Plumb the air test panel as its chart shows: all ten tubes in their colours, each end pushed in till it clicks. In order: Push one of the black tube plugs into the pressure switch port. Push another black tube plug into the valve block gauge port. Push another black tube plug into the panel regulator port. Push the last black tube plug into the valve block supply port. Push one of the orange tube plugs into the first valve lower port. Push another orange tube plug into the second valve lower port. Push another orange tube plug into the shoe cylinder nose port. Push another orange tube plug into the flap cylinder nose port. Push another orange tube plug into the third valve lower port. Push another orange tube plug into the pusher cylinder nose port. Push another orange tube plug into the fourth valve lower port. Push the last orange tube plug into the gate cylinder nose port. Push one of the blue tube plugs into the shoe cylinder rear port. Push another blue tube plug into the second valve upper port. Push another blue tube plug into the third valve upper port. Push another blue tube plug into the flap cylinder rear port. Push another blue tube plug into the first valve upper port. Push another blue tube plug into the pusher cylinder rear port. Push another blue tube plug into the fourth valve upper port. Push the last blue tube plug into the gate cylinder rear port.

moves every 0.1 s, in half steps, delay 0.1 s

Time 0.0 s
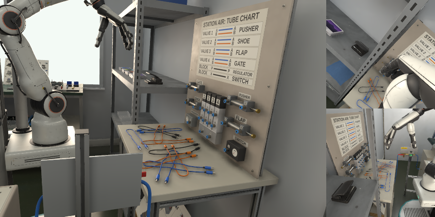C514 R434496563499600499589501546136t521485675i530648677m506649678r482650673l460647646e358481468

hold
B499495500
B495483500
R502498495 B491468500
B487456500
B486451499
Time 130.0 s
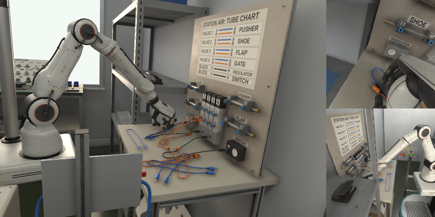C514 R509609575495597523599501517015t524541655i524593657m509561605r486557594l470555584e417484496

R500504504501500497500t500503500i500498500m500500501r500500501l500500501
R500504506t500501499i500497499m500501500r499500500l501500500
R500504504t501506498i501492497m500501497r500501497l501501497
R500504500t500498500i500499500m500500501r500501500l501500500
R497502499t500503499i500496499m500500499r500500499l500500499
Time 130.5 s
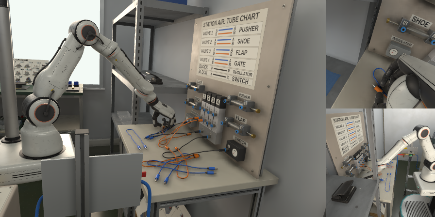C514 R509611576496597523599500517006t525547653i525586655m509562603r486558592l470556583e418485497

R493500498t499497502i499503502m500500502r500499502l500500502
R489498500l500500501
R489496498
R489498500
R489498500
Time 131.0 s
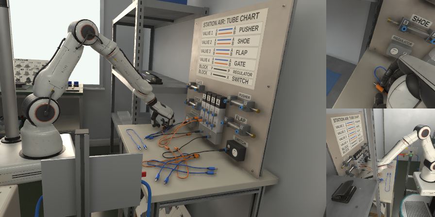C514 R507611576497597523599499517010t524544655i525589657m509562605r486557594l470556584e417485497

R489500500
R491500499
R493502498
R493502498
R491502499
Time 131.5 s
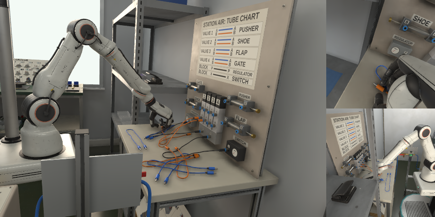C514 R505612577497597523599499517010t524544655i525589657m509562605r486557594l470556584e416485497

R489500500
R489498500
R489498500
R491500499
R495504498
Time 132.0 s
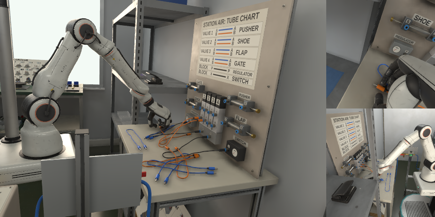C514 R502612577497597523599499517010t524544655i525589657m509562605r486557594l470556584e415484497

R499506496
R499508498
R499508498
R499498498
hold
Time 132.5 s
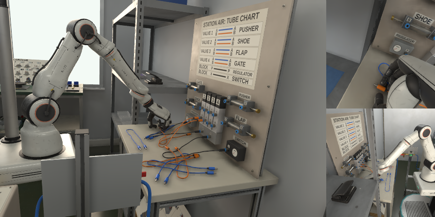C514 R502613577496597523599500517009t524544654i525589657m509562605r486557594l470556584e415484498

Rt500500501
hold
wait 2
R499498498t500503500i500497500
Rt500505500i500495500
Ri501495500
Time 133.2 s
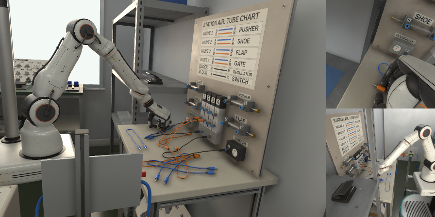C514 R502613577496597523599500517006t524547655i525587657m509562605r486557594l470556584e415484498

Rt500503500i501495500
Rt500502500i501495500
Rt500503500i500495500
Rt500503500i500495500
Rt500499500i500499500
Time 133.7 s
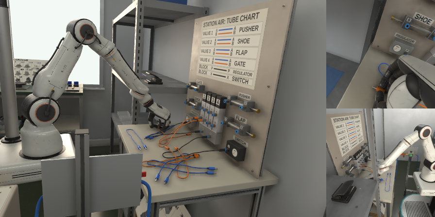C514 R502613577496597523599500517000t524551655i526580657m509562605r486557594l470556584e415484498

R499500498t501504497i501494496m500500499r500501498l500500499
Rt501510494i502489493m500500496r500500496l501500496
R499500498t502515493i503486492m500500495r500500496
R497500499m500500495r500500496l501501496
R497502497t502514494i502487493m500500495r500500496l501501496
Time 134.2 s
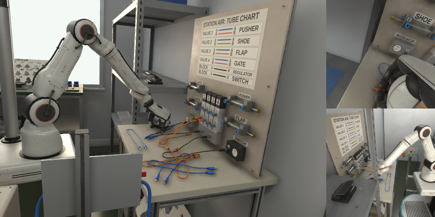C514 R502613577496597523599500517000t524553653i527578656m509562600r486557589l470556580e415485498

Rt502514494m500500496r500501496
R499502498m500500496r500501496l500501497
Rt502511495i502489495m500500496r500501496l500501497
Rt501508497i501492497m500501496
Rt501505498i501495498m500501499r499502499
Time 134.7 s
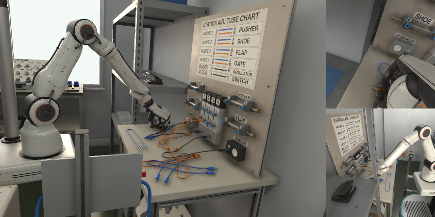C514 R502613577497597524599499517000t524553654i526578656m509562593r486558583l470558575e415485498

Rt500502499i500497499m500500502r499501501l500500502
Rm500500505r499500503l500499503
Rm500500505r500500504l501499504
Ri500498499m500500503r500500502l501500502
R499502496t500501500i500499500m500500498r500500499l500501499
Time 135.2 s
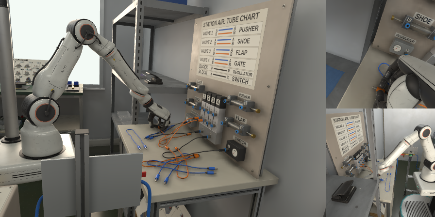C514 R502613577497597524599499517000t524552653i526579656m509562597r486558587l470557579e415485498

Rt500499500i500501500r500500497
R499500496i500501500m500500497l500500498
Rt500498500i500502500
R499498498t500497500i500503500
R499496496t500494501i499507500m500500502r500500501l500500501
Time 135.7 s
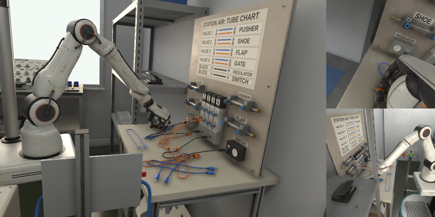C514 R502613577496597523599500517001t524549653i526581656m509562594r486558584l469557576e415484498

R500496494t500494501i499507500m500501505r500499505l501498503
R500496489t500497501i499504500m499500508r500499506l501499506
Rt500498500m499499508r500499506l501499506
Rm500500503r500500503l500500502
Rm500500503r500500503l500500502
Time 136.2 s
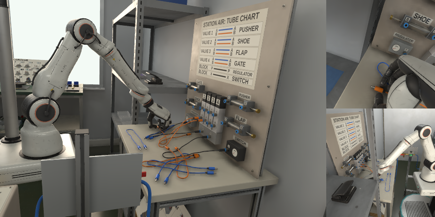C514 R502613576496597523599500517010t524544654i525588656m509562603r486557592l469556583e415484497

Rt500502500
Rr500500502l501500502
R499500498
R499504498m500501501
R499506498t500501501
R499498498t500501500i500498499
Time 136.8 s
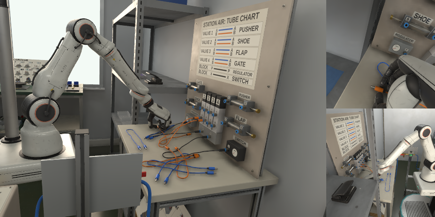C514 R502613576497597524599499517007t524546654i525588656m509562605r486557594l470556585e415484497

Rt501503499i501496498m500500497r500500497l500500497
Rt500506498i501493498m500499495r500500496l501500496
Rr500500496
Rt500504499m500500495r500500496l501501496
Rm500500495r500500496
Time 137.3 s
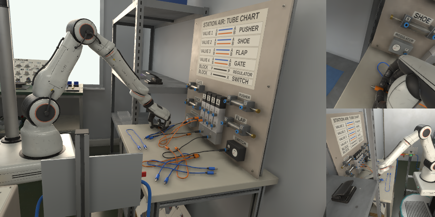C514 R502613576496597523599500517000t525552652i526581654m509561599r486557589l470556580e415484497

Rt500503500i500497500m500500496r500501496l500501497
R499498496t501504499i501495498m500500496r500501496l500501497
R499500496t500502500i500497499m500500496r500501496l500501497
R499502498t501504499i501495499m500501496r499501496l500501497
R499502498t500505499m500501497r499501497l500501497
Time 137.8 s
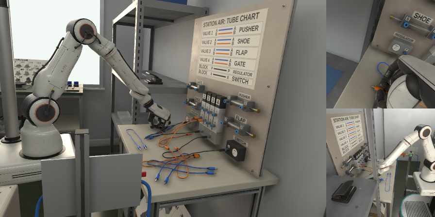C514 R502613576497597523599499517000t525553653i526580655m509561592r486558582l470558575e415484497

R499504498i501495498m500502498r499502498
Rt501507497i501494497m500502498r500502498l500501499
R497502499t501508497i501492497r500502499
Rt501510496i501491496r500502499
R499502498t501511495i502490495
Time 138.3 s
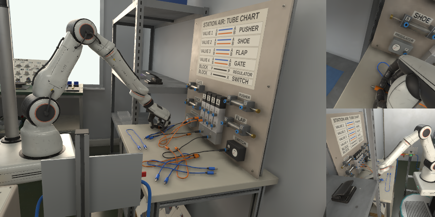C514 R502613576497597524599499517000t525553653i526579655m509564589r486561580l469559573e415484497

Rt501513494i502489494
hold
R499498498t502514494i503488494
R499488498
R499472498
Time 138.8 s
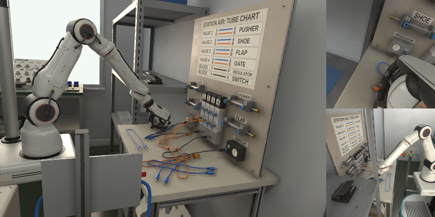C514 R502613576496597523599500517000t525554653i528579655m509564589r486561580l469559573e415484497

R499458498t501509496i500491496l500500499
R497450497t500504498i498495498m500500499r499501499
R497452497i499495498
R497458499t501506497i501494497
R499470498t501508497i501492496m500500501
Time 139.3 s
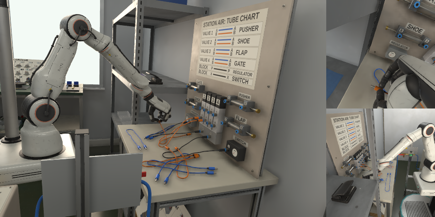C514 R502601576497597523599499517000t525554654i526580656m509564588r485562579l468559572e410481492

R499482498t501506497i501494496
R499492498t501505498i501494497
hold
hold
hold
R502496499503504501500
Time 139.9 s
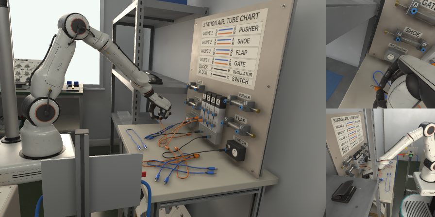C514 R502599576496597523599500517000t525554654i526579656m509564589r485562579l468559572e409480492

R506492498504510505500
R510488498505516507500
R513486499505520509500
R516482502508526510500t501508496i502492496l501500501
R520476501509534514500t501509496i502491495
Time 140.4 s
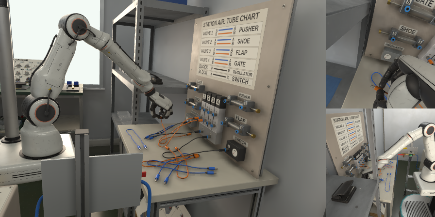C514 R505597577494596528600505503000t525554654i526579656m509564589r485562579l468559572e410481493

R524470502511542517500t501511495i502489494
R526466501513546518500t501512494i502488493r500499500
R526462501514546520500t501513493i502486492
R526462501515546522500
R529468502515546522500t502514493i503485492
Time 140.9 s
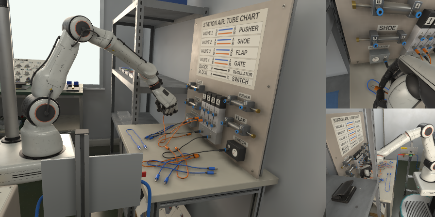C514 R511589578493591541592522468000t525554654i526579656m509564589r485561579l468559572e413482494

R531470503515546522500
R528468500515546522500
R523462498517546521500
R516456496517546521500
R514454497516546524500
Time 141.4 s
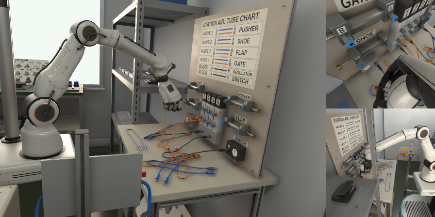C514 R519578580498581558559548435000t525554654i526579656m509564589r485561580l468559572e420486498

R514462497514538520500
R515472501513532518500
R520488503509524514500
R526502505506514510500
R521508505504506505500
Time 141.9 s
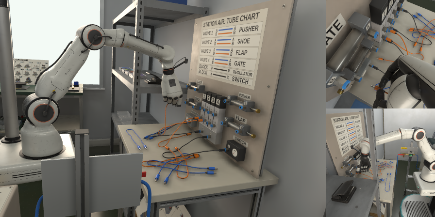C514 R525571581505575566526563427000t525554654i526579656m509564589r485561580l468559572e426491500

R516508502503502501500
Rt501512494i502487493
Rt501508496i502491495m500500499r500501499l500500499
Rt500506497i501493496
Rl501500500
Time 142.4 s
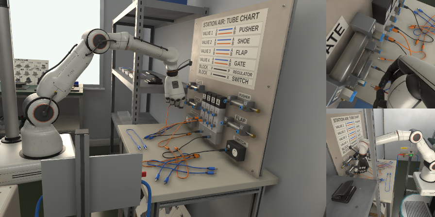C514 R528573582505574567524565427000t525554654i526579656m509564589r485561579l468559572e428492501

R499498498
R505500502499500503500t501507497i502492496m500500501
R508500505498500505500
R511500506498498507500
R511498506498498507500t501510495i502490494
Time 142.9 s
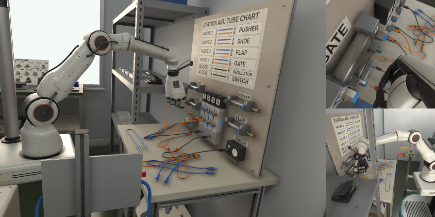C514 R529573583503575566522564427000t525554654i527579656m509564589r486562579l469559572e432496503

Rt501512494i502488493
Rt501513494i502486492
Ri501487493
R499498498t501508496i501491495m500500499
Rt501507497i502492496
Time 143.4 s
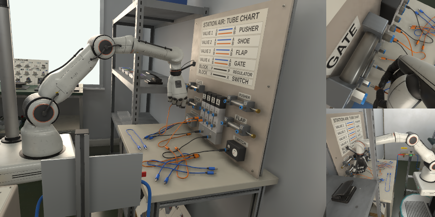C514 R530573584501575566521564426000t525554654i526579656m509564589r486562579l469559572e434498504

Ri502492495
R499496498
R502496499
R504498500
R506498500
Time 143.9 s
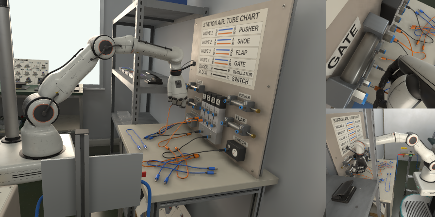C514 R531573584501575566521564426000t525554654i527579656m509564588r486562579l469559572e434499505

R506498498
R506498498t501509496i501491495m500500501
R504498500t502511495i502489494
Rt502512494i502487493
Rt503514493i503485491
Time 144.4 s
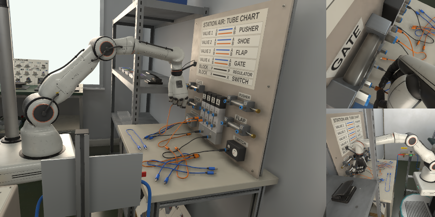C514 R531573585501575566521564426000t524554654i526579656m509564589r486562579l469559572e435499505

Rt503516492i503484490
Rt504518491i504482489
R497498497
R492498495
hold
Rt502514493i503486491m500500499
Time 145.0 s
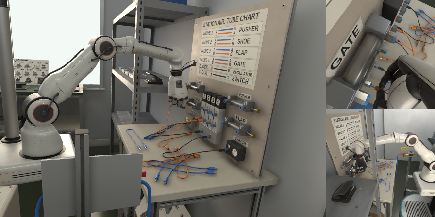C514 R531573584501575566521564427000t524555654i526579656m509564589r486562579l469559572e434498505

Rt502509495i502490494m500501498r500500499l500501499
Rt502507496i502492495m500501499
Rl501500500
Rm500499501
R497498497
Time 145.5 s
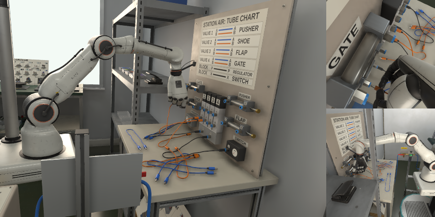C514 R531573584501575566521564427000t525554654i526579656m509565588r486562578l468560571e434498505

hold
hold
hold
R499496498
R501496497
R504496499
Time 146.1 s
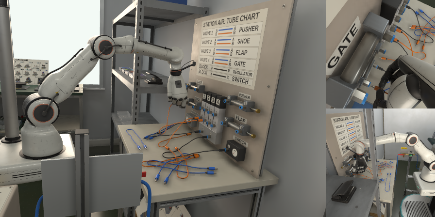C514 R530573584501575566521564427000t525554654i527579656m509564588r486562578l469560571e434498504

R504498499
R504498500
R504498500
hold
R501498497i501492496r500500501
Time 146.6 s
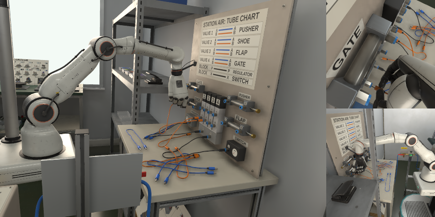C514 R532573585501575566521564426000t525554654i527579656m509564588r486562578l469560571e435499505

Rt501510495i501490495l500500501
Rt502512494i502489494
Rt502511495
Rt501508496i501492496r499500499l501500500
Rt502511495i502489494
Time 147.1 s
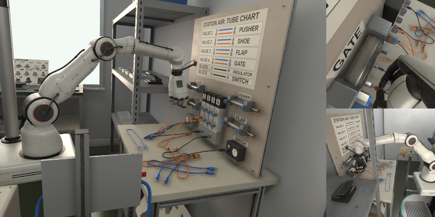C514 R532573585501575566521564427000t525554654i526579656m509564588r486562579l468560572e435499505

R500498500t502510495i502490495
Rt501508496i501492496
R502498499t501510496i501490495
R503496501t502512494i502489494
R504496500t502514493i503487492
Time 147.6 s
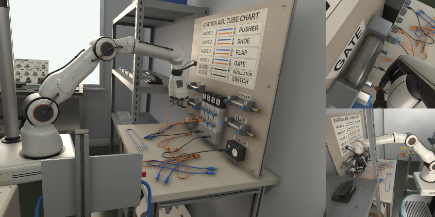C514 R532572585501575566521564426000t524554654i526579656m509564588r485561579l468560572e435500505

R505498502t502515492i503485491
R508496503t503517491i503483490
R506496504t503518491
R508494505i501482489
R511490506i495481486
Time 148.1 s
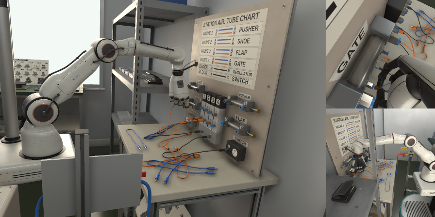C514 R533573585501575566520564426000t523556654i536580658m509564588r485561579l468560572e437502506

R510492505
R508494503t507516491i502481488
R510496503
R510496505
hold
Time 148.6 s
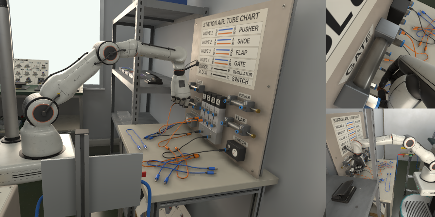C514 R535572586501575566521564426000t521556654i526580656m509564588r485561579l468560572e439504507

Rt506516491i504482490
hold
hold
R507496502
R510496503
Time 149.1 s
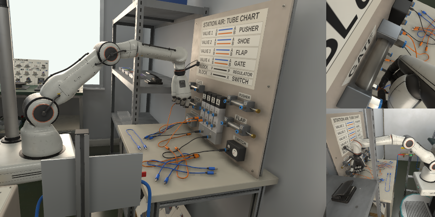C514 R536572586501575566521564426000t521556654i526580656m509564588r485561579l468560572e439505508

R510494503
hold
hold
R504494500
R499494498
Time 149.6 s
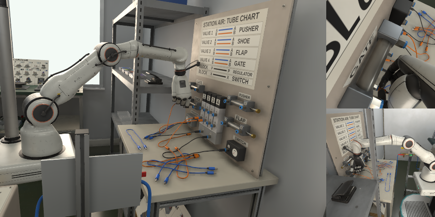C514 R536573586501575566521564426000t521556654i526580657m509564588r485561579l468560572e439505508

R496496495
R493496494
R493496494
hold
hold
Rt502509495i502491495
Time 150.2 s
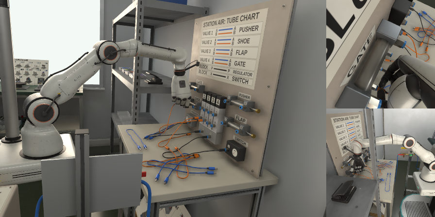C514 R536573586501575566522564427000t523555654i526579657m509564588r485561579l468560572e438503507

R497496497t499500500i500499500l500500501
R499496496t500499500i500501500l500500501
R499498498t500498500i499502500l501500500
Rt500498500i499502500l501500500
R499498498t500497500i500503500
R495494493t501492500i499508500m500499506r500498505l501497503
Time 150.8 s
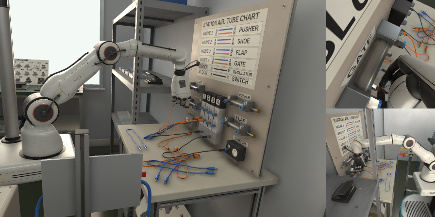C514 R536572586501575566521564427000t522552654i526582657m509564588r485561579l468560572e438504507

R488488485m500497510l501499503
R479482472497500499500t501495500m500498512r501497510l501499506
R471478458497502497500t501498501i500501500m500500509r500499506l501499504
R466480440492502495500m499501506r500500505l502497505
R465482426486502492500t501500500r500500503l501498505
